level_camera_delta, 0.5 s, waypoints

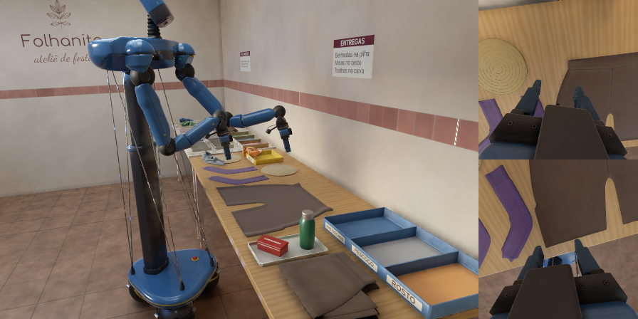R -82 502 1828, 16 99 3, 14 1 -99, 63. L 267 501 1944, 22 98 1, -3 2 -100, 66. Base. Camera 720, -1 28 96, 100 4 0

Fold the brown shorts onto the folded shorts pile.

R465494522500488497495 L539495448499491494492 B500500500
